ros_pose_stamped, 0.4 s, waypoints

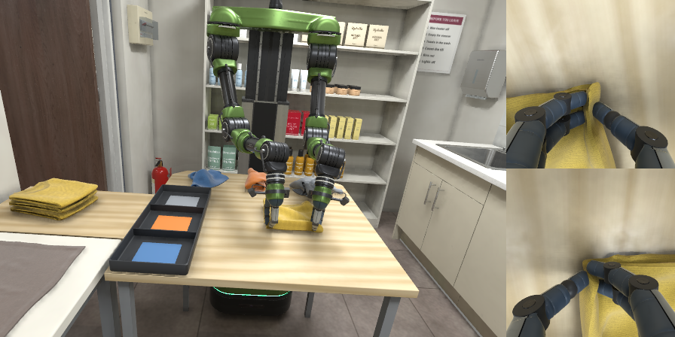R 630 6 28, -14 0 -99, -98 -11 14, 0, tips 0 -9 145, 12 5 147, -12 11 145. L 632 156 28, -14 0 -99, 94 -32 -14, 3, tips 0 9 146, 12 -11 147, -12 -11 147. Base. Camera 1512 -109 534, -94 4 -34, 2 100 8
right_pose: {position: {x: 0.6302, y: 0.0060, z: 0.0278}, orientation: {x: 0.743, y: -0.666, z: -0.051, w: 0.045}}
right_gripper: {position: 0.0000}
right_thumb: {thumb_x: 0.0000, thumb_y: -0.0090, thumb_z: 0.1449}
right_index: {index_x: 0.0115, index_y: 0.0047, index_z: 0.1465}
right_middle: {middle_x: -0.0115, middle_y: 0.0112, middle_z: 0.1450}
left_pose: {position: {x: 0.6323, y: 0.1562, z: 0.0284}, orientation: {x: -0.811, y: -0.581, z: 0.058, w: 0.043}}
left_gripper: {position: 0.0032}
left_thumb: {thumb_x: 0.0000, thumb_y: 0.0093, thumb_z: 0.1456}
left_index: {index_x: 0.0115, index_y: -0.0111, index_z: 0.1471}
left_middle: {middle_x: -0.0115, middle_y: -0.0107, middle_z: 0.1465}
base: {forward: 0.0000, left: 0.0000, turn_left: 0.000}

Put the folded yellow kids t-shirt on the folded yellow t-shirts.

right_pose: {position: {x: 0.6160, y: 0.0058, z: 0.0567}, orientation: {x: 0.743, y: -0.666, z: -0.051, w: 0.046}}
right_thumb: {thumb_x: 0.0000, thumb_y: 0.0137, thumb_z: 0.1319}
right_index: {index_x: 0.0115, index_y: -0.0152, index_z: 0.1357}
right_middle: {middle_x: -0.0115, middle_y: -0.0049, middle_z: 0.1378}
left_pose: {position: {x: 0.6179, y: 0.1564, z: 0.0575}, orientation: {x: -0.811, y: -0.581, z: 0.058, w: 0.043}}
left_gripper: {position: 0.0000}
left_thumb: {thumb_x: 0.0000, thumb_y: -0.0167, thumb_z: 0.1310}
left_index: {index_x: 0.0115, index_y: 0.0105, index_z: 0.1372}
left_middle: {middle_x: -0.0115, middle_y: 0.0098, middle_z: 0.1368}
base: {forward: 0.0004, left: 0.0000, turn_left: 0.000}
